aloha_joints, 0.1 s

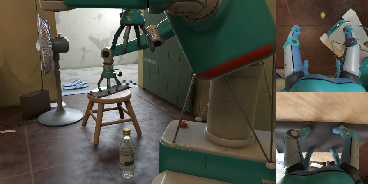R joints 78 38 -43 32 62 -71 -24, 670 -383 253, 1 0 -100, 88 48 1, 77, tips 0 -45 123, 44 0 123, 0 45 123, -46 0 123. L joints 111 42 -62 134 -83 98 27, 349 76 563, 0 0 -100, 0 -100 0, 126, tips 0 73 123, 73 0 123, 0 -73 123, -73 0 123. Torso joints 6. Camera 29 930 670, 32 -91 -28, -94 -33 1
[1.938, 0.739, -1.078, 2.342, -1.443, 1.714, 0.465, 1.00, 0.000, 0.073, 0.123, 0.073, 0.000, 0.123, 0.000, -0.073, 0.123, -0.073, 0.000, 0.123, 1.361, 0.671, -0.745, 0.559, 1.081, -1.245, -0.416, 0.61, 0.000, -0.045, 0.123, 0.044, 0.000, 0.123, 0.000, 0.045, 0.123, -0.046, 0.000, 0.123, 0.006]

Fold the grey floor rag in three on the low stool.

[1.869, 0.912, -1.032, 2.355, -1.436, 1.725, 0.295, 1.00, 0.000, 0.073, 0.123, 0.073, 0.000, 0.123, 0.000, -0.073, 0.123, -0.073, 0.000, 0.123, 1.341, 0.678, -0.750, 0.612, 1.073, -1.260, -0.377, 0.61, 0.000, -0.045, 0.123, 0.050, 0.000, 0.124, 0.000, 0.046, 0.123, -0.046, 0.000, 0.123, 0.006]
